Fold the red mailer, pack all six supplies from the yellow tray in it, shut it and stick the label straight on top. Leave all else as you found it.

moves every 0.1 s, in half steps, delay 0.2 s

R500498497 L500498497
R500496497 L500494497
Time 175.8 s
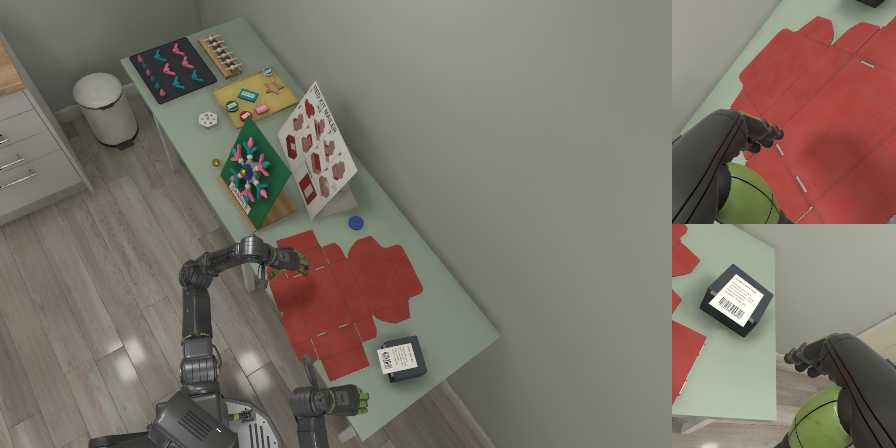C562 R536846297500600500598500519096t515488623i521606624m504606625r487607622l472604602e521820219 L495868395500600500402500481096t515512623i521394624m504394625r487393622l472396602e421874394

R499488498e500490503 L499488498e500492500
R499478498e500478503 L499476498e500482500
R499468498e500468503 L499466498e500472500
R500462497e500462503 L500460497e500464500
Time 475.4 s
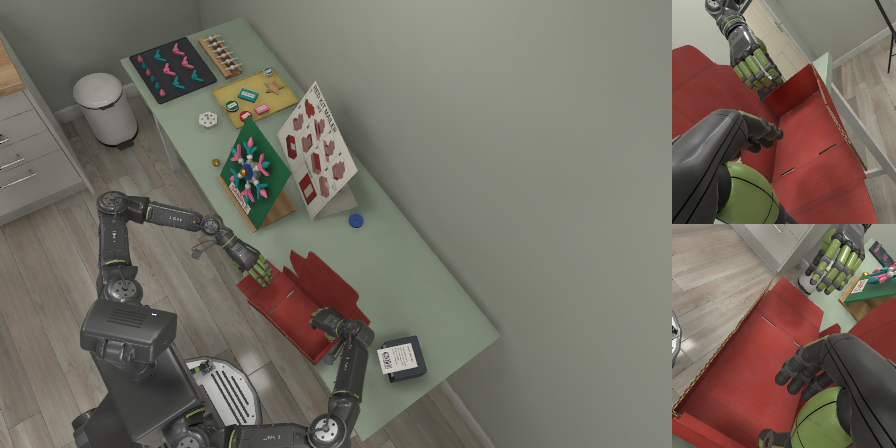C562 R523872352500600500425500566046t515517624i521577626m504577626r488576622l472579610e524801269 L466879397536590475427544553096t515512623i521394624m504394625r488393621l473398603e359833429

R451512552t500496500i500504500m500504500r500505500l500503499 L479514515491478484500
R452514546499500498500t500485499i500514499m500515499r500515499l500512496 L480514514491478484500
R452516544t500490500i500510500m500504499r500504499l501503499e485496552 L481514511494478485500
R454518542t500486499i500513499m500514499r500511500l500509496e484500550 L483516507495476486500
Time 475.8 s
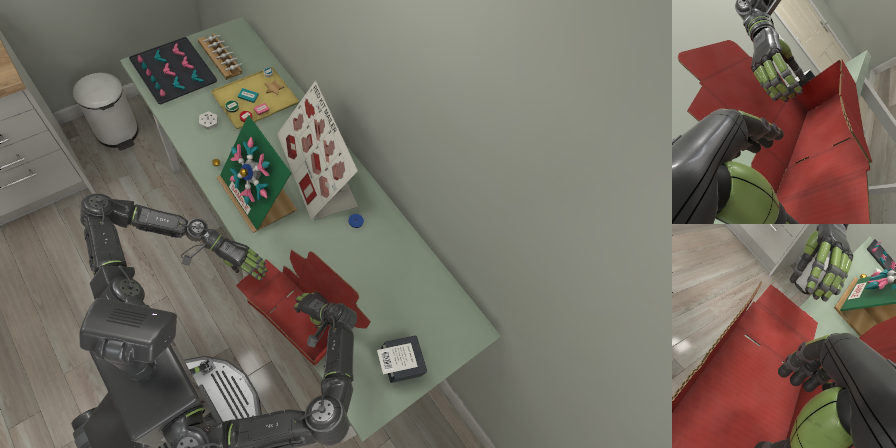C562 R511873364500600500426500567068t515506625i521588626m504588626r488588622l472591609e522801280 L461881401551582476426557536096t515512623i521394624m504394625r488393621l472396603e349831425

R457520540t500490499i500508499m500512500r500512500l500510495 L485520503495476486500
R463524534i500506498r500509500l499510495 L486522498498476487500
R469528529r500506500 L487522495499476488500
R475532523r500502500 L488526494499474488500e484532484
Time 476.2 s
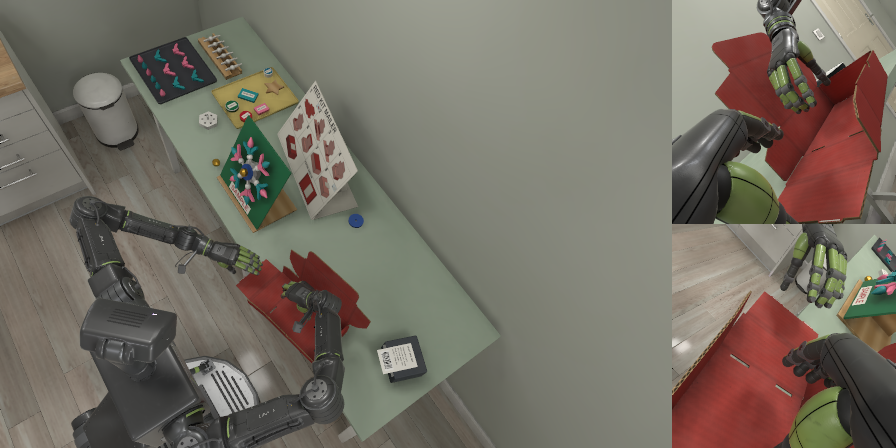C562 R502878374501600499426501567096t515490624i522603625m504602625r487601622l473598606e519801291 L458885404563575481427566520096t515512623i521394624m504394625r488393621l472396602e344832422

R478536518 L489528495500472486500
R482534513e496528522 L489528495499474488500
R487526509e499526516 L492520496500478493500
R492516506e500520510 L495512496501486494500
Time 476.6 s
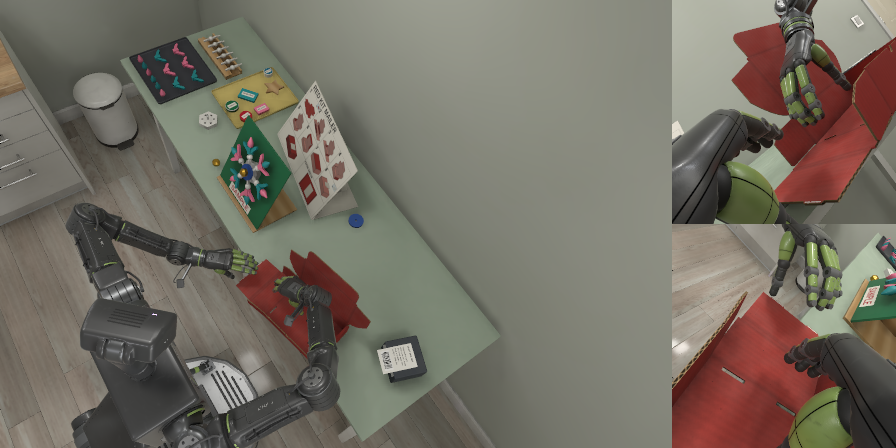C562 R496885379500600499426501567096t515488623i522606624m504606625r487607622l472605602e517805298 L456891403572569493432573505096t515512623i521394624m504394625r488393621l472396602e341838419

R497506502e501510504
Re500504503 L499502496
hold
R499500496499500498500
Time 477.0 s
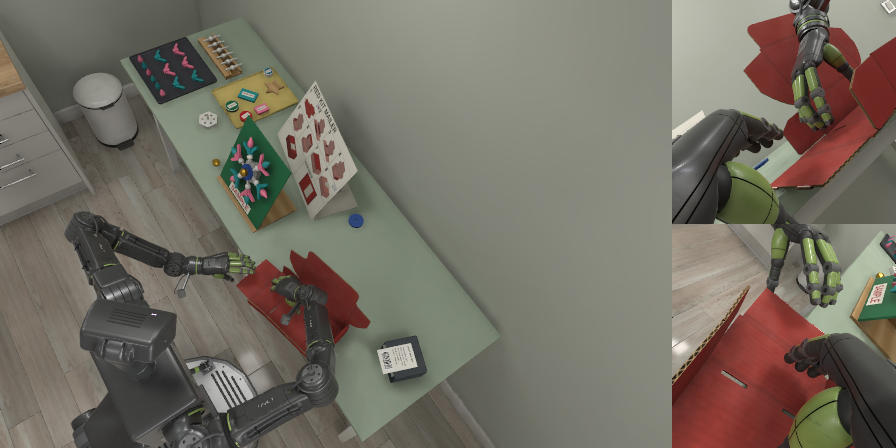C562 R494889381501600499426501567096t515488623i522606624m504606625r487607622l472605602e517809300 L455894404576565502435576498096t515512623i521394624m504394625r488393621l472396602e339843416

hold
hold
hold
hold
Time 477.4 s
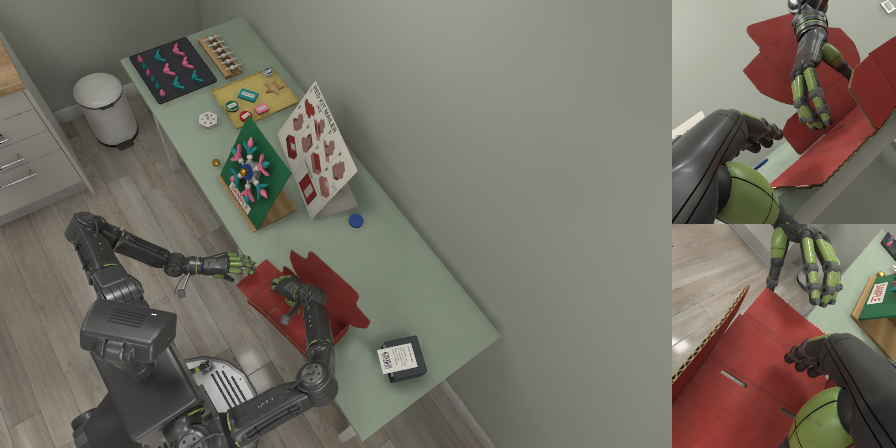C562 R494889381501600499426502567096t515488623i522606624m504606625r487607622l472605602e517809300 L455894403576565501435576498096t515512623i521394624m504394625r488393621l472396602e339844416

L500496497
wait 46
R499502498 L505500494500492500500
R500506500 L511504487500486500500
R500512500 L516506484502480499500
R497514500500502500500 L520506483500474497500
R497516500 L522504482500474497500
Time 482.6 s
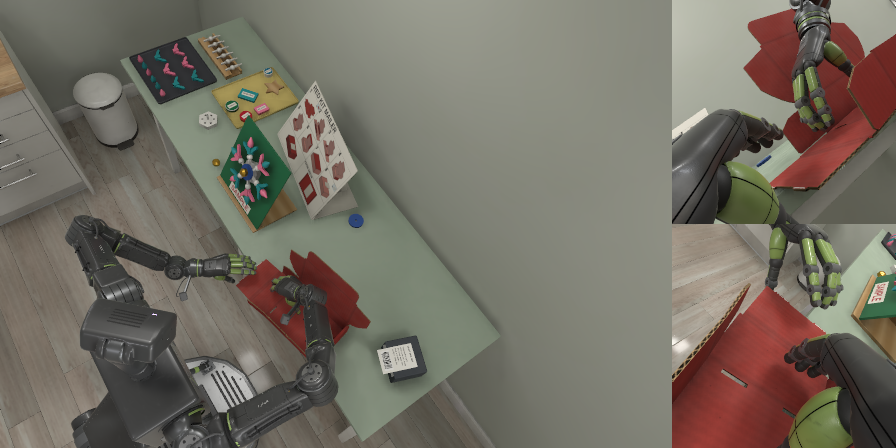C562 R494890382501600499426502567096t515488623i522606624m504606625r487607622l472605602e517809300 L456895403576565505435576495096t515512623i521394624m504394625r488393621l472396602e338848414

R499516498 L523502484502478499500
R502512499 L520500486502482499500
R502510499 L519496489500486500500
R500512497 L519496489500488500500
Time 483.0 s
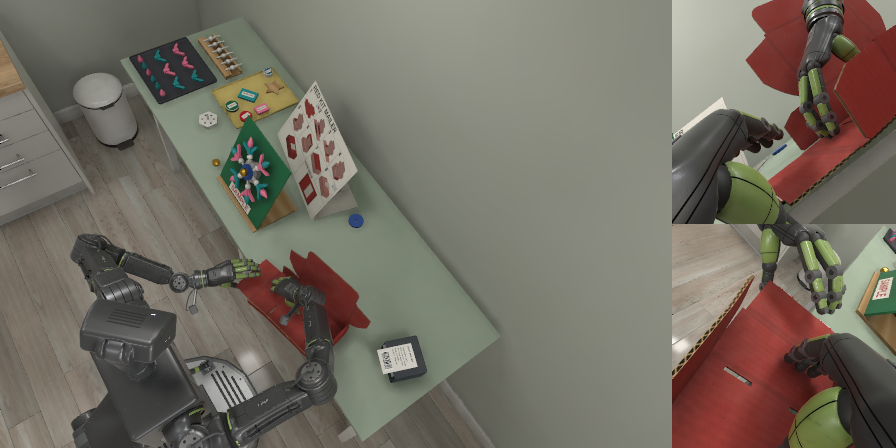C562 R493894382501600499427502568096t515488623i522606624m504606625r487607622l472605602e517812302 L461896400574564519438577483096t515512623i521394624m504394625r488393621l472396602e339863406

R502516496 L520496491501488502500
R502516496 L517496493501490502500t501499501
R499516496 L511496495500494500500
Rm498500502 L508498497
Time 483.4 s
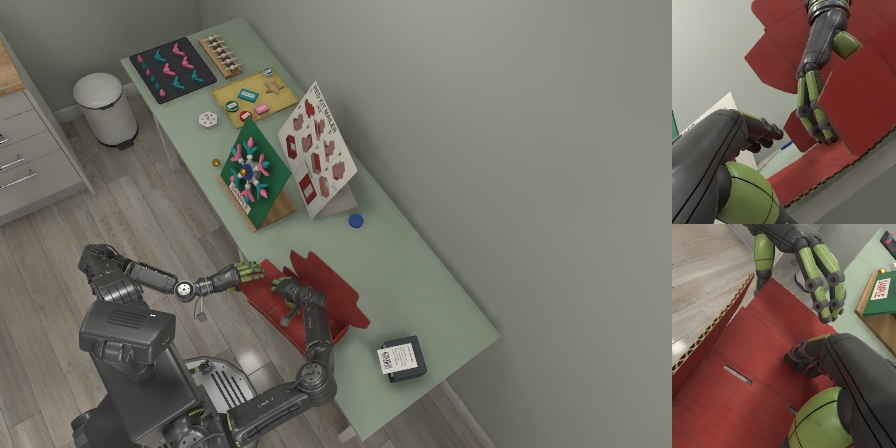C562 R494894382500600500427500568096t515488623i522606624m505606624r487607622l472605602e517813301 L464896398572564526440577477096t515513622i521394624m504394625r488393621l472396602e343871402

hold
R500516497495500496500
R500516497
hold
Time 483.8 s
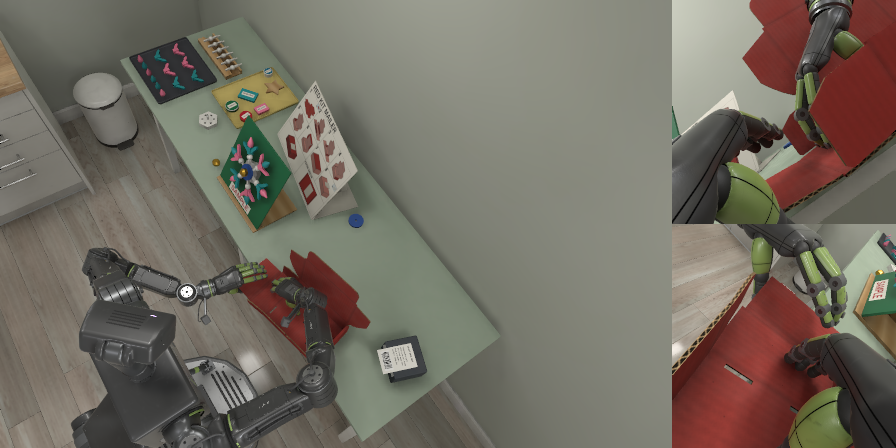C562 R494895382500600502427499568096t515488623i522606624m505606624r487607622l472605602e517814301 L466895398571564528441577476096t515512623i521394624m504394625r488393621l472396602e345873401

Rm497501502
L502500503
hold
L502500503t500499500
hold
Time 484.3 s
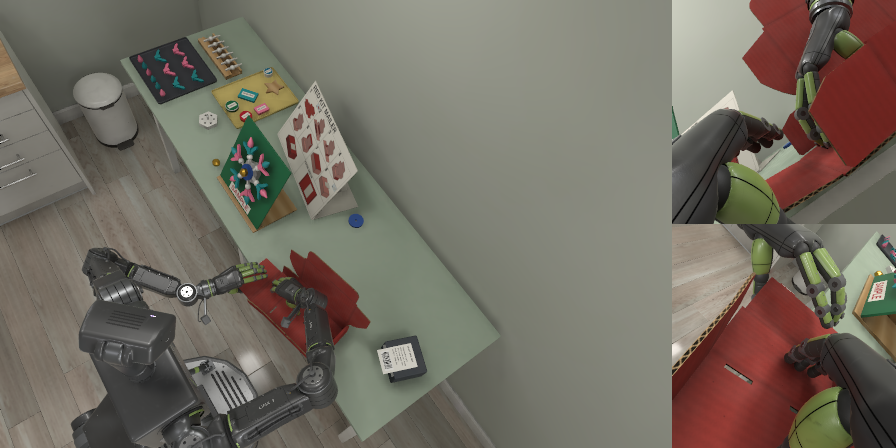C562 R494894382500600502427498568096t515488623i522606624m505606625r487607622l472605602e518814300 L466895398571564528440577476096t515512623i521394624m504394625r488393621l472396602e345873401

hold
Lt500498500
hold
Lt500498500
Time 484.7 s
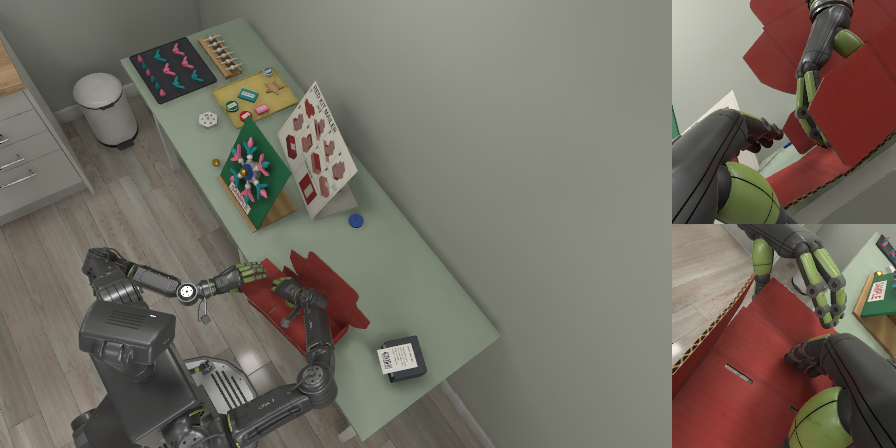C562 R494894382500600502427498568096t515488623i522606624m504607625r487607622l472605602e518814300 L466896398571564528441577476096t515513622i521394624m504394625r488393621l472396602e345873401

Lt500499500
Lt500501499
Rm498500501 Lt500502499
L504498502
L504494502
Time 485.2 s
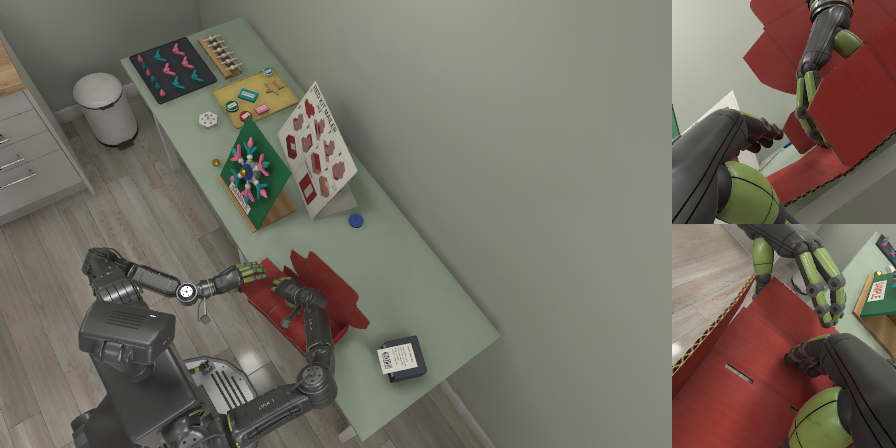C562 R494894382500600502427498568096t515488623i522606624m504607625r487607622l472605602e518814300 L466896398571564528441577476096t515515621i521394624m504394625r488393621l472396602e345873401

L502488503500502500500
L500480503500504500500
L500476503500504500500
Rm499499501 L498476504500504500500
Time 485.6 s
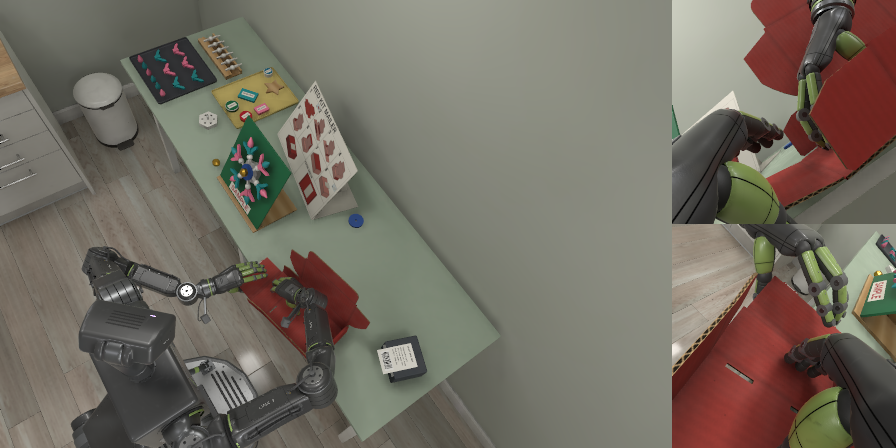C562 R494895382500600502427498568096t515488623i522606624m503607625r487607622l472605602e518814300 L466894398571564528440577476096t515518620i521394624m504394625r488393621l472396602e345872402

L497476502500504500500
L497474500500504500500t499498501
Rm500497502 L502474499500506500500
L503476498501506502500
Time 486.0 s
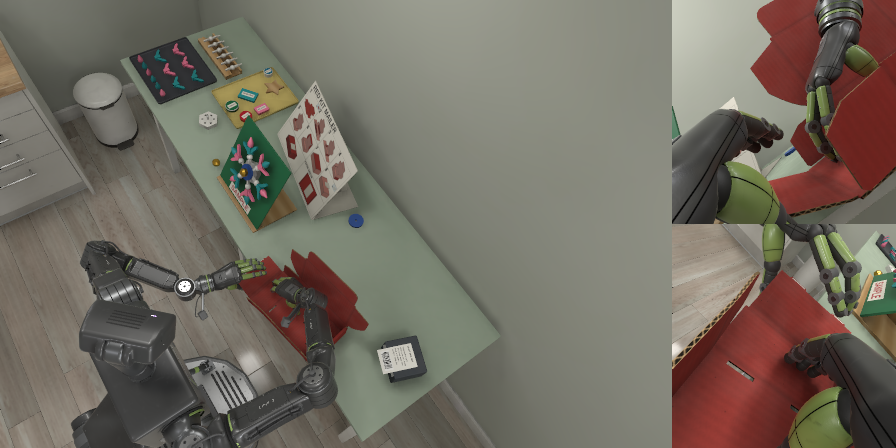C562 R494895383500600502427498568096t515488623i522606624m503608625r487607622l472605602e518814300 L465890399572564526440577478096t515518619i521394624m504394625r488393621l472396602e344868405

L505476497501506502500
Rm500496502 L505476494500508500500
L507478493500508500500
Rm500495502 L508478494498506501500t499497501
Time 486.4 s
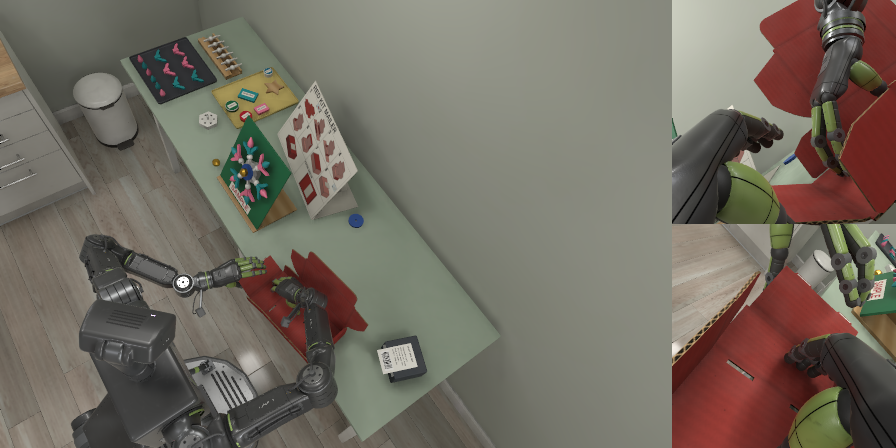C562 R494895383500600502427498568096t515488623i522606624m503608625r487607622l472605602e518814300 L466885398573564523439577481096t515519619i521394624m504394625r488393621l472396602e344864408

Rm501495502 L508478494498506501500
Rm501494502 L507478493500508500500t498497501
L507480490500508500500
L511482487500508500500
